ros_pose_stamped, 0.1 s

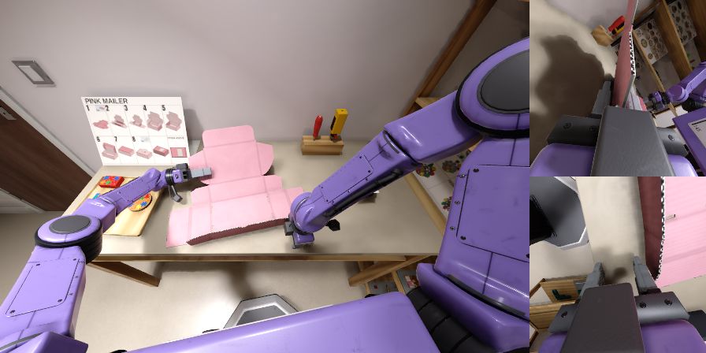R 333 -151 33, 11 2 -99, 99 -4 11, 53. L 632 127 86, 5 -100 -1, -70 -4 71, 26. Base. Camera 126 -13 618, 63 -11 -77, -17 -99 0
right_pose: {position: {x: 0.3335, y: -0.1509, z: 0.0333}, orientation: {x: 0.720, y: 0.691, z: 0.047, w: 0.030}}
right_gripper: {position: 0.0530}
left_pose: {position: {x: 0.6319, y: 0.1274, z: 0.0864}, orientation: {x: 0.663, y: -0.252, z: 0.284, w: 0.645}}
left_gripper: {position: 0.0265}
base: {forward: 0.0000, left: 0.0000, turn_left: 0.000}

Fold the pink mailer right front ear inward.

right_pose: {position: {x: 0.3352, y: -0.1539, z: 0.0327}, orientation: {x: 0.692, y: 0.720, z: 0.040, w: 0.037}}
left_pose: {position: {x: 0.6329, y: 0.1220, z: 0.0868}, orientation: {x: 0.662, y: -0.252, z: 0.283, w: 0.646}}
